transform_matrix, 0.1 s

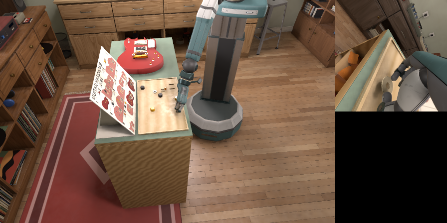R 742 -203 880, 6 -36 -93, 99 17 0, 18, tips 17 23 106, 17 68 108, 7 44 67. Base. Camera 1562 -26 1728, -67 -19 -72, -25 97 -2
matrix: -0.157 0.986 0.060 0.742 0.918 0.168 -0.359 -0.203 -0.364 -0.001 -0.931 0.880; gripper: 0.018; thumb: 0.017 0.023 0.106; index: 0.017 0.068 0.108; middle: 0.007 0.044 0.067
base: 0.000 0.000 0.000

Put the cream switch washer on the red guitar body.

matrix: -0.125 0.991 0.047 0.718 0.923 0.133 -0.361 -0.223 -0.364 -0.001 -0.931 0.903; gripper: 0.015; thumb: 0.017 0.024 0.106; index: 0.017 0.064 0.107
